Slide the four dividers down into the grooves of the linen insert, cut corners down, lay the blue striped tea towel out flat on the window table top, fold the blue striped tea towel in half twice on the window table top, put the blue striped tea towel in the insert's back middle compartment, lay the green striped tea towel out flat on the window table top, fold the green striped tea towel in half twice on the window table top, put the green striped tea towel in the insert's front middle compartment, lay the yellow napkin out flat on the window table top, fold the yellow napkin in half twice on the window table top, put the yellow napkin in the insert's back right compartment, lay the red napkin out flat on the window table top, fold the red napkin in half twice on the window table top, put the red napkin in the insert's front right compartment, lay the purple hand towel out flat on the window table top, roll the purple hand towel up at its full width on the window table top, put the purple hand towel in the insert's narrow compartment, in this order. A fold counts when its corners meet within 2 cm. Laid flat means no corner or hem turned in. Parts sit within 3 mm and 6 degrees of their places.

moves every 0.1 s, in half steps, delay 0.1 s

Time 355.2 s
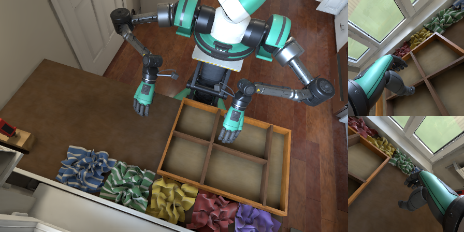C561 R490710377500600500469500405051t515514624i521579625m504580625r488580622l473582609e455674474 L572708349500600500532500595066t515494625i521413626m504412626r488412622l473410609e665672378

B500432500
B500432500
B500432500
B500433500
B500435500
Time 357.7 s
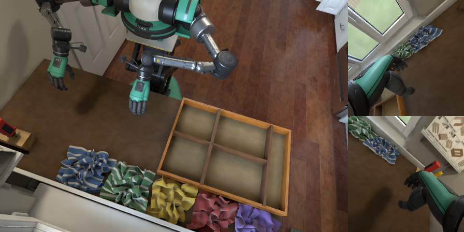C561 R397710407500600500469500405051t515514624i521579625m504580625r488580622l473582609e363674505 L480708380500600500532500595066t515494625i521413626m504412626r488412622l473410609e573672409

Li500499500
Lt500502500i500496500m500499500r500502500
Lt500508500i501491500m500494500r500517495l501508502
Lt500514499i502485499m501487500r501542476l505536496
Lt500515499i502486499m502484500r502541457l507551473
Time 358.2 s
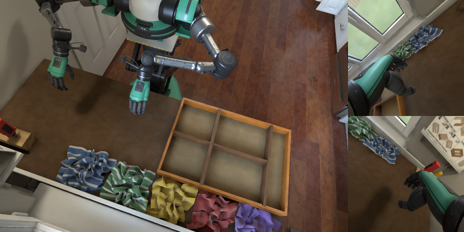C561 R398710407500600500469500405051t515514624i521579625m504580625r488580622l473582609e363674505 L480708380500600500532500595072t515497625i521408626m504410626r488418620l473412610e573672409

Lt500511498m502488499r503525457l504537453
Ll502512459
Ll500498482
Ll500499496
Lr500500498l501500498
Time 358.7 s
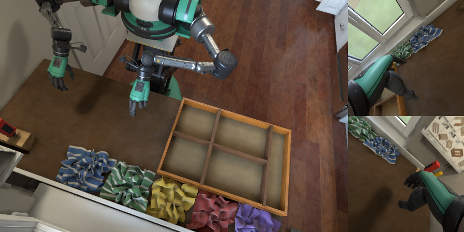C561 R398710407500600500469500405051t515514624i521579625m504580625r488580622l473582609e363674505 L480708380500600500532500595096t515512623i523396625m506394625r490460571l479462563e573672409

Lr500500498
Lr500500498
Lr500500498l500500499
hold
Lr500500498l500499499
Lr500499499
Lr500499499
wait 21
B504500500
B512499501
B521498501
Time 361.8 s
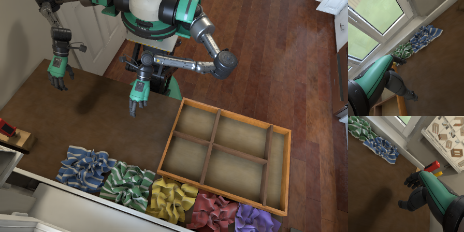C561 R397710407500600500469500405051t515514624i521579625m504580625r488580622l473582609e363674504 L480707379500600499532501595096t515513623i523396625m506394625r490460567l479461560e573672409

B524498501
B522499501
B514499501
hold
hold
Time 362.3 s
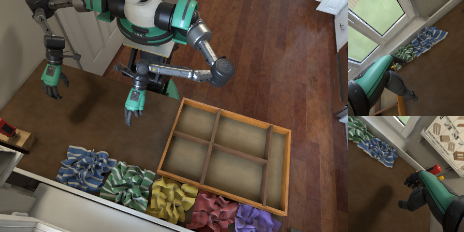C561 R394711396500600501469501405051t515514624i521579625m504580625r488580622l473582609e359674494 L476708369500600500532500595096t515513623i523396625m506394625r490460567l479461560e569672399

hold
hold
hold
hold
hold
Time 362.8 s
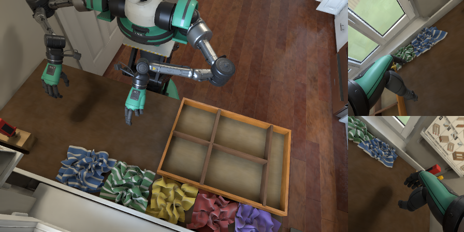C561 R394710397500600500469500405051t515514624i521579625m504580625r488580622l473582609e359674494 L476708370500600500532500595096t515513623i523396625m506394625r490460567l479461560e569672400

hold
hold
hold
hold
hold
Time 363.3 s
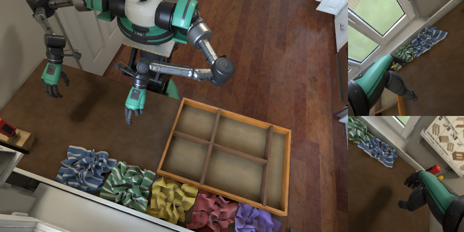C561 R394710397500600500469500405051t515514624i521579625m504580625r488580622l473582609e359674494 L476708370500600500532500595096t515513623i523396625m506394625r490460567l479461560e569672400

hold
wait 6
R502504486t500502500i500499500m500499500r500499500l500498500 L493506490t500495501i500501500m500502500
R506512473t500506500i500495500m500495500r500495500l500494500 L486512477t500488501i500506500m500507500
R509520455m500495500 L477520464t500483501i501510500m500513500
R508524442t500501500i500499500m500499500r500496500 L469526456t500485500i501509499m500513500
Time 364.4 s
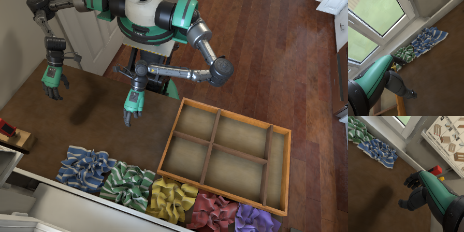C561 R395712393500600500469500405044t515517624i521576625m504577625r488577622l473578609e360675491 L475709367500600500532500595088t515504624i523402626m506399625r490460567l479461560e568672399

R509528430t501507499i500497499m500498499r500498500 L461532445t500486500i500510499m500513500
R512532422t500501500i500498500m500498500 L457534438t500487500i500512500m500512500
R513534416t500504500i500497500m500498500 L456534436t500488500i500513500m500512500
R511532416t501511498i500494499m500496499 L456534434t500497500i500512500m500512500e449508488
R512532414t500499500i500500501m500499500 L456534434t500498500i500505500m500505500e447506489
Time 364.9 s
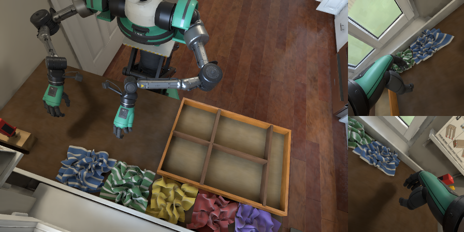C561 R397720374500600501469501405035t515523624i521573625m504573625r488574622l473576609e365683475 L464718352501600500532499595047t515482624i524421625m506420625r490460567l479461560e557676395

R514532415i500502501 L457534432t500498500i500504500m500505500e443508490
R516534415m500502501 L455534433e440512493
R514532415496502501500 L455534433498500501500m500501500e435510496
R511538416 L456540436t500491499i499505499m500505499r500500497l500500498e432512499
R506546419 L462550437t500499500i500501500m500501500r500500499l500500499e431514503
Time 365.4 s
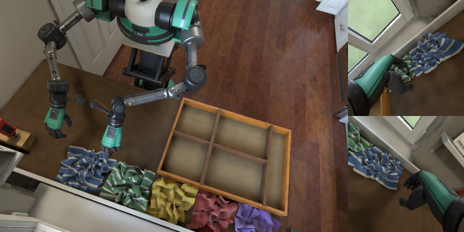C561 R401729352500600501468501405037t515521624i521573626m504573625r488574622l473576609e377687457 L453727334501600500532499595038t515480624i524427625m506426625r490460566l479461560e541678393

R497558431 L470564444t500494499i500503499m500504499r500500499l500500499e435520509
R491568445 L481568451t500504501i501498501m500498501r500500501l500500501
R490566468 L490568470
R494558484 L496560486
R495542495 L499546496498500501500i500499500
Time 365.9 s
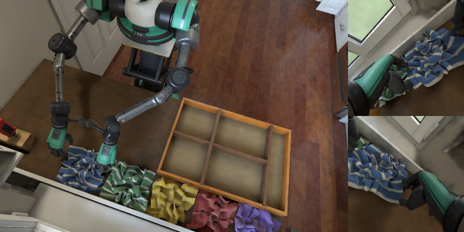C561 R400744338500600500468500405038t515521624i521573626m504574625r488574622l473576609e390690445 L447744323501600500532499595037t515479624i524427626m506427625r490460566l479461559e524683395

R498530499 L500532500
R500516500 L500516500
L500506500
hold
hold
R500504500 L500504500
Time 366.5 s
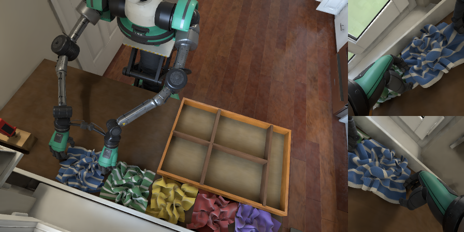C561 R399750337500600499468499405038t515521624i521573626m504574625r488574622l473576609e392692445 L447750322500600499532501595038t515480625i524427626m506427626r490460566l479461559e522686397

R500510500 L500510500
R500514500 L500514500
R500514500 L500512500
R499514502 L500512500
R499512502 L500512500
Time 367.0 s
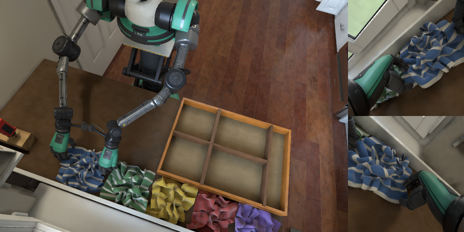C561 R399753337500600499468499405038t515521624i521573626m504574625r488574622l473576609e393693444 L447752322500600499532501595038t515480625i524427626m506427626r490460566l479461559e521687397

R499508502 L502508501
hold
R500500500
hold
hold
R500502500 L500502500
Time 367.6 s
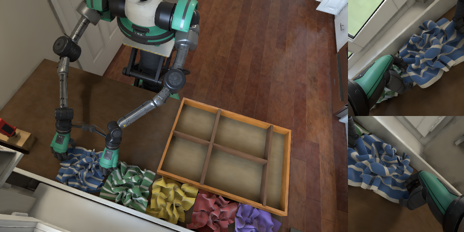C561 R399754337500600499468499405037t515521624i521573626m504574625r488574622l473576609e394694444 L447754322500600499532501595038t515480625i524427626m506427626r490460566l479461559e521688397

R500504500 L500504500
R502506501 L499506502
R502506501 L500506500
R499508502 L500508500
R499508502 L500508500
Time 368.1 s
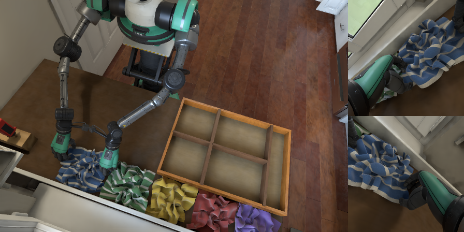C561 R399755337500600499468499405037t515521624i521573626m504574625r488574622l473576609e394694444 L447755322500600499532501595038t515480625i524427625m506427625r490460566l479461559e520688398

hold
hold
Rt500502501i500497500m500497500r500497500l500496500 Lt500496500i500503500m500503500
R500508500t500504501i500494500m500495500r500495500l500494500 Lt500494500i500505500m500505500
Rt500505500m500495500r500495500 Li500506500m500505500
Rt500506500i500494500m500495500r500495500l500495500 Lt500494500i500506500m500505500
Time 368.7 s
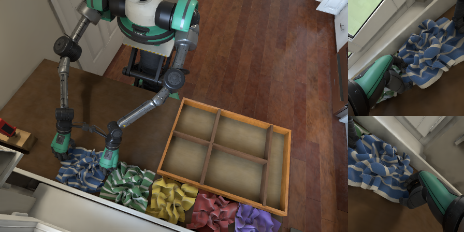C561 R399755337500600498468498405032t515523625i521571626m504570626r488570622l473571609e394694444 L447755322500600499532501595032t515477625i524430626m506431625r490460566l479461559e520688398

Rt500506500i500494500m500495500r500495500l500495500 Lt500494500i500506500m500505500
Rt500505500i500494500m500494500r500495500l500495500 Lt500494500i500506500m500505500
R499510502t500505500i500493500m500494500r500495500l500496500 Lt500494500i500506500m500505500
Rt500506500i500493500m500494500r500495500l500496500 Lt501494500i500506500m500505500
Rt500506500i500493500m500494500r500495500l500496500 Lt501493500i500506500m500505500
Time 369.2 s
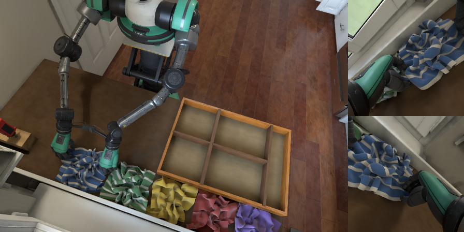C561 R399755337500600498468498405017t515531625i521564626m504562626r488562622l473564609e394694444 L447755322500600499532501595017t514471625i524439626m506438625r490460566l479461559e520688398

R499510502t500506499i500492499m500494499r500495500l500496500 Lt501493500i499507500m500505500
Rt500506499i500491499m500494499r500495500l500496500 Lt500492499i499507499m500505500
Rt500506500i500492499m500495500r500495500l500496500 Lt500492499i500508499m500505500
R499508502i500496500m500495500r500495500l500496500 Lt500492499i500507499m500506500
Rt500506499i500499499m500495499r500495500l500496500 Lt501497499i500507498m500506499
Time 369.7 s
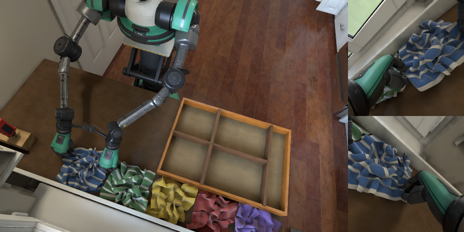C561 R399755337500600498468498405002t515537625i521555626m504554626r488554622l473558609e394694444 L447755322500600499532501595003t514464625i525447626m506445626r490460566l479461559e520688398

Rt500503499m500493499r500495500l500496500 Li499506498m500504499
Rt500506499i500495499m500498499r500495500l500494500 Lt501491497m500503498
Rt500510497i500492498m500497498l500494500 Lt501486496i497505498m499504497r500500497l500500498
Rt501515495i500490497m500496497 Lt501484496i497506498m499505498l501500497
Rt501515495 Lr500500497
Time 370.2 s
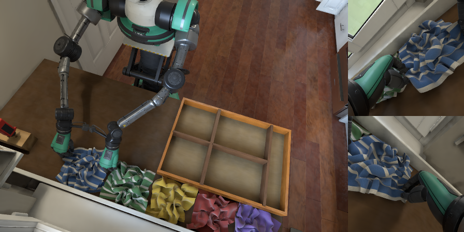C561 R399755337500600499468499405001t515538626i521554626m504554626r488547622l473550609e394694444 L446755322500600499532501595000t514464625i524450626m506448625r490460564l478461558e520688398

Lr500500497l501499497
Lr500500497
Lt502485495r500500497l500500498
Rt501518494i498490496m501494497 Lt502481494i498508497m500506497r500499497l500500498
Rt503527489i498485494m501491496 Lt504472489i496513495m499511494
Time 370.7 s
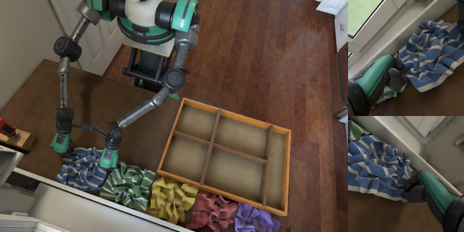C561 R399755337500600499468499405001t515538625i522554626m503554626r488547622l473549609e394694444 L446755322500600499532501595000t514463625i524450626m506448625r490460560l479460554e520688398

Rt504535482i498480491m501488494 Lt505464482i494517492m499515491l500499498
Rt504535482 Lt505463482r500499498
L501506498t505466483
R498500501 L500498500m500508495r499499499l500499499
R496492505 L499490502r499499499
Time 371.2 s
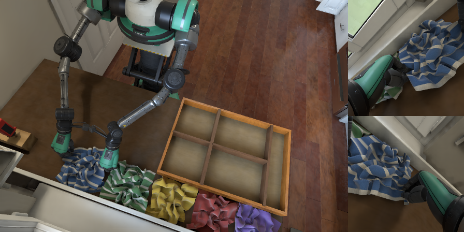C561 R400755337500600499468499405000t514539625i520554626m502553626r488547622l473549609e394694444 L447755322500600499532501595000t514457624i527449626m505454622r490458557l478459552e520688398

R495480509t505535483i499479491 L501478504
R496468513 L503468511m499509495r500499499
R495462517 L506464516
R498462520 L507466519t505469484
R500466521m503489495 L505466518i491519491
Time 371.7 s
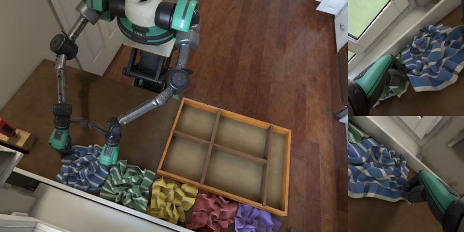C561 R399749340500600499468499405000t515539625i521554626m502552626r488547622l473549609e390693447 L447748325500600499532501595000t514456624i527449626m505455622r490457556l478458551e525687396

R499468518 L504468516
R498476514 L503474511
R500482508t504536482 L502482509
R501490504 L503490505
hold
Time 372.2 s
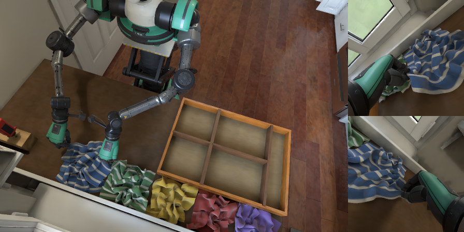C561 R399742344500600499468499405000t515539625i521554626m503552626r488547622l473549609e385692450 L448742328500600499532501595000t514456624i527448626m505455622r490457556l478458551e530685395

hold
hold
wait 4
R498490506 L503490505
R499480512 L506480508
R499468518 L511468513
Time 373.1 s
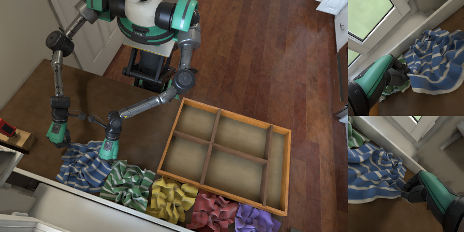C561 R399741344500600500468499405000t515539625i521554626m503552626r488547622l473549609e385692451 L448741328500600499532501595000t514456624i527448626m505455622r490457556l478458551e530685395

R500460523 L515462519e531482494
R501452527 L518452524
R500446531 L520446524
R501446534e474478520 L520444526
R499446533 L518444524
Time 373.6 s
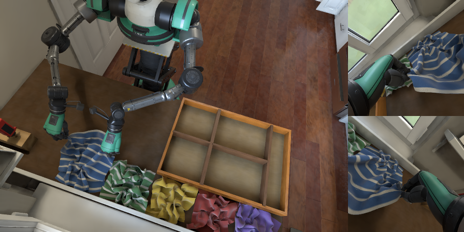C561 R398729351500600499468499405000t515539625i521554626m503552626r488547622l473549609e378688456 L453729334500600499532501595000t514456624i527448626m505455622r490457556l478458551e540680393

R499444533 L520444524
R499444533 L523446523
R496444534 L524446524
R496444534 L526446524
R494446536 L528446525
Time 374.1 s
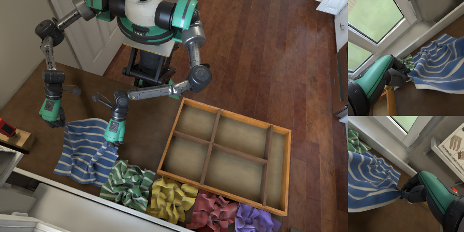C561 R398717359500600499468499405000t515539625i521554626m503552626r488547622l473549609e373684460 L458716339500600499532501595000t514456624i527448626m505455622r490457556l478458551e546676393

R494448536 L530446525e533474501
R494450536 L531446523
R494450536 L531446521
R495446534e484474518 L531446521
R497448532 L533448522
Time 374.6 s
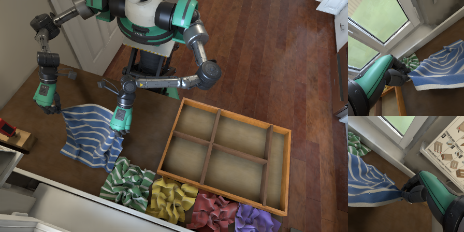C561 R397703368500600499468499405000t515539625i521554626m503552626r488547622l473549609e369680466 L465703345500600499532501595000t514455624i527448626m505455622r490457556l478458551e554671394

R496454530 L530454519
R495464526 L524462517
R495474517 L518474511
R497480512 L510482507
R498488506 L505490504
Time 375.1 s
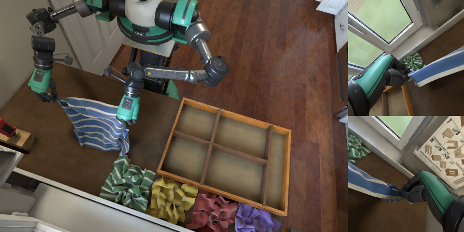C561 R395692375500600499468499405000t515539625i521554626m503552626r488547622l473549609e366675469 L473692350500600499532501595000t514455624i527448626m505455622r490457556l478458551e561667395

hold
hold
L500500500
hold
hold
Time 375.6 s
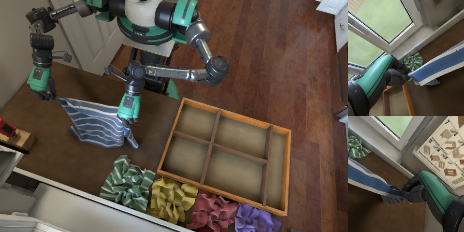C561 R395691376500600499468499405000t515539625i521554626m503552626r488547622l473549609e366675469 L473691350500600499532501595000t514455624i527448626m505455622r490457556l478458551e561667395

hold
hold
hold
hold
hold
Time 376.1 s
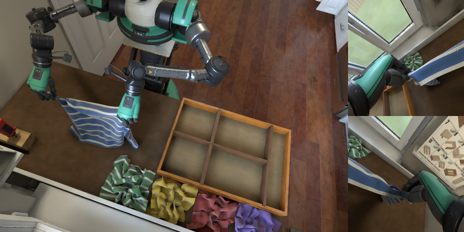C561 R395691376500600499468499405000t515539625i521554626m503552626r488547622l473549609e366675469 L473691350500600499532501595000t514455624i527448626m505455622r490457556l478458551e561667395

hold
hold
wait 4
R490494499 L489494501
R477490500 L477488502
R463486500 L465484500
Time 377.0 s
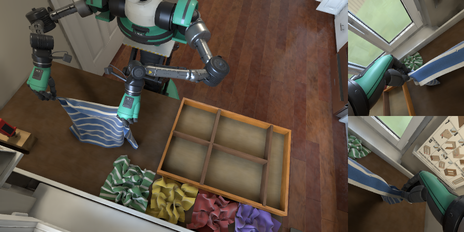C561 R395691376500600500468499405000t515539625i521554626m503552626r488547622l473549609e366675469 L472691350500600499532501595000t514455624i527448626m505455622r490457556l478458551e560667395

R452482499 L455480498
R445478497 L447478497
R438478497 L440476498
R437490501 L438490499e443484490
R445506503 L442508500
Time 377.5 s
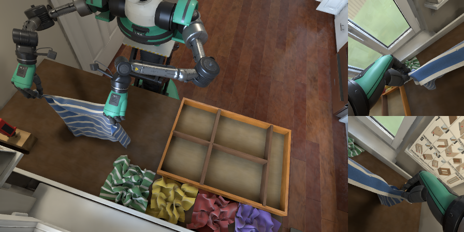C561 R381686375500600500468500405000t515539625i521554626m503552626r488547622l473549609e364673473 L459685350500600500532500595000t514455624i527448626m505455622r490457556l478458551e545663392

R468532512 L466532511
R489550524e488506542 L490548522
R507558535 L507558533
R513554541500498500500 L514556539
R513556543 L513556543
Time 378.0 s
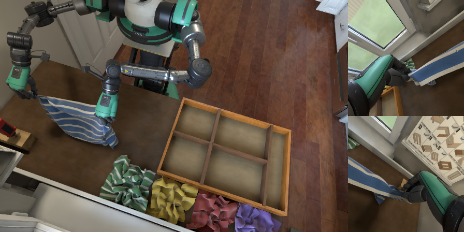C561 R375695379500600499468499405000t515539625i521554626m503552626r488547622l473549609e361674481 L453694353500600499532501595000t514455624i527448626m505455622r490457556l478458551e543666392

R511554543 L513554541
R511554541 L511554543
R515552542 L513552543
R515552542 L515550544
R515554542 L517550542e521516506
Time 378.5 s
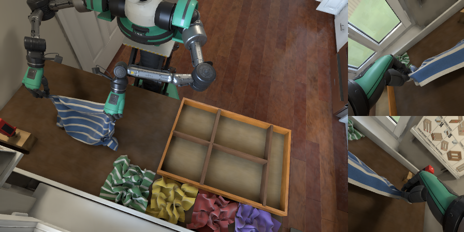C561 R378709390499600499469499405000t515539625i521554626m503552626r488547622l473549609e359675494 L456708364500600499532501595000t514455624i527448626m505455622r490457556l478458551e549674393

R513554543 L515550542
R515554544 L516550540
R514552546 L515550542
R516552546 L517552544
R515550548 L516552546
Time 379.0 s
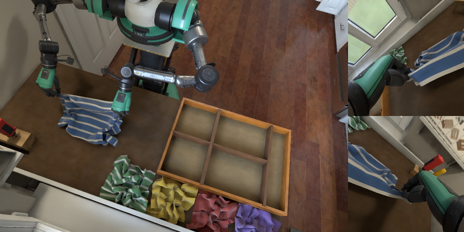C561 R382723401500600500469499405000t515540625i521554626m503552626r488547622l473549609e359672505 L460722375500600499532501595000t514455624i527448626m505455622r490457556l478458551e554679395

R515550548 L515552548
R514550547 L515552548
R514550546 L515552548e509520511
R514550546 L515552548e507518510
R514548546 L515550550
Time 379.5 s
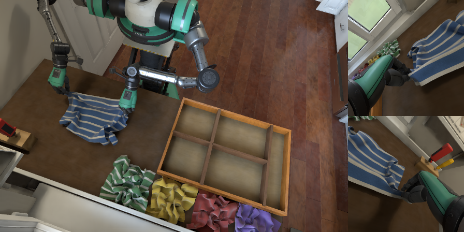C561 R386737413500600500469500405000t515540625i521554626m503552626r488547622l473549609e360668514 L464735387500600499532501595000t514455624i527448626m505455622r490457556l478458551e558686398

R515544548 L517548551
R517542551 L519544551
R520538555 L520538554
R521534558 L520532555
R516526552 L517524551e502514509
